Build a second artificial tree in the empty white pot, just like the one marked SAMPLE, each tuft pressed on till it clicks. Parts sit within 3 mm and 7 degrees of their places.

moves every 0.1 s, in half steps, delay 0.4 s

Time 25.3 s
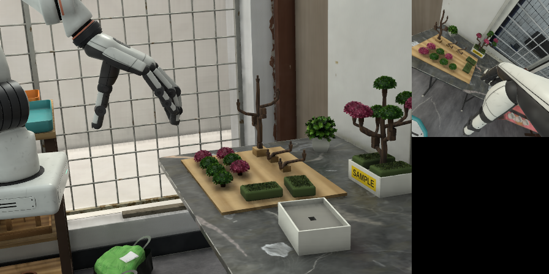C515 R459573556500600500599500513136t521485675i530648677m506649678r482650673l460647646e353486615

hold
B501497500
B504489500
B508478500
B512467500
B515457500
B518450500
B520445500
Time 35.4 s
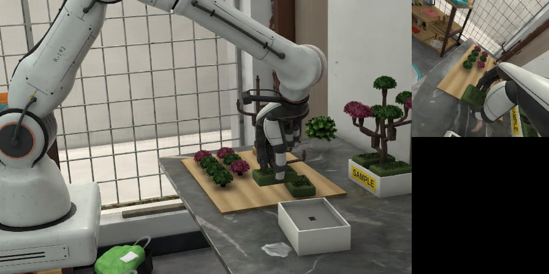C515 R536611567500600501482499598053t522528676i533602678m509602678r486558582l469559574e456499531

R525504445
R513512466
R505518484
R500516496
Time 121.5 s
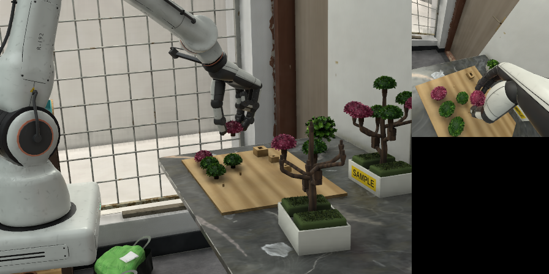C515 R515597628498600501578501562046t521528677i534595678m509596678r486558583l470558575e421485544

R501458397496532502500
R503456396496532502500
R504456398496532500500
R505458395496532500500
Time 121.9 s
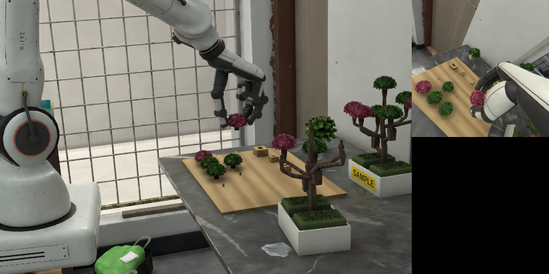C515 R517588606497600502591502541046t521528677i534595678m509596678r486559580l469559573e409483534

R508460398496532500500
R511462394494534501500
R515466394494536501500
R521470396496536500500
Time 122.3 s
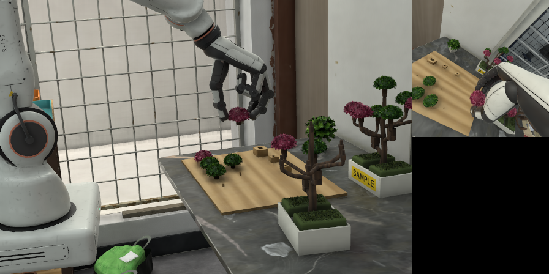C515 R517578584498600503598502518046t521528677i534595678m509596678r486560580l469559572e397483528

R526476402495536498500
R532480403493538499500
R535490410493538499500
R542498414493538499500
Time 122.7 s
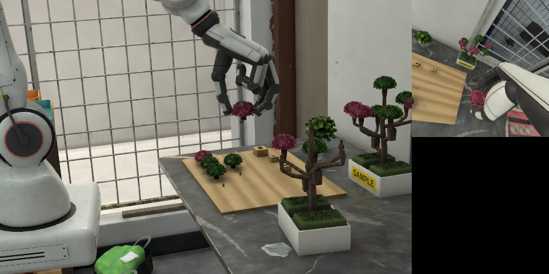C515 R520571562498600503600502492046t521528677i534595678m509596678r486560580l469559572e391484527

R542516418495536498500
R540532431495532498500
R529548453495522498500
R515552478495510498500
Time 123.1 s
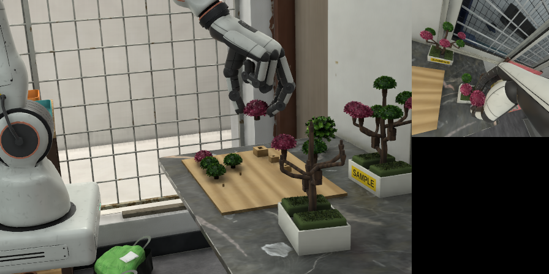C515 R527567541499600501593501464046t521528677i534595678m509596678r486560580l469559572e396483530

R504542491
R501524497497502499500
R497514499
R497506499
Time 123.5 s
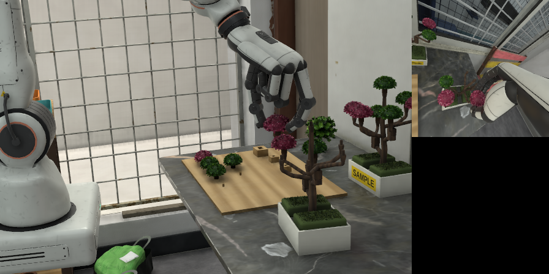C515 R534575529499600499585500447046t521528677i534595678m509596678r486560580l469559572e405482531

R499500498499500498500
R499498498
hold
hold
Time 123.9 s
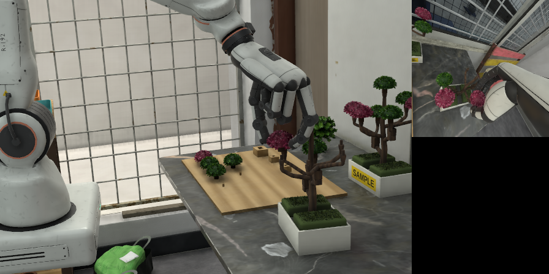C515 R534580528499600498584499446046t521528677i534595678m509596678r486560580l469559572e407482532

R502500499497500504500
R503502501496500505500
R503502501497500504500
hold
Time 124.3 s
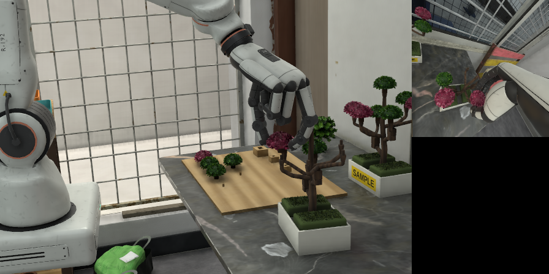C515 R534580528500600498584499446046t521528677i534595678m509596678r486560580l469559572e406482532

R499504498
R497508499
R497510499
R497508499
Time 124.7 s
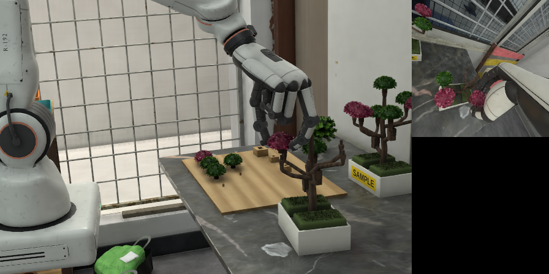C515 R535581528497600496584500446046t521528677i534595678m509596678r486560580l469559572e409483532

R500504500
R500500500
hold
hold
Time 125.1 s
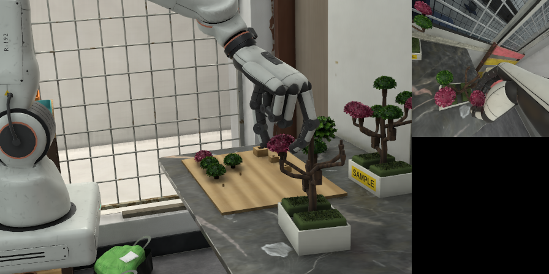C515 R535582528497600496584500446046t521528677i534595678m509596678r486560580l469559572e409483532

hold
R499504498t500517497m500490497
R499508498
R497510499
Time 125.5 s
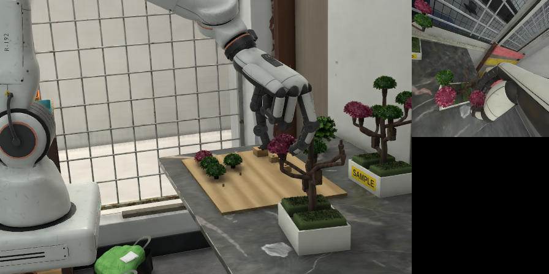C515 R535583528497600496584500446046t521528677i534595678m509596678r486560580l469559572e409483532

R498510501
hold
hold
R500502500
R500496500
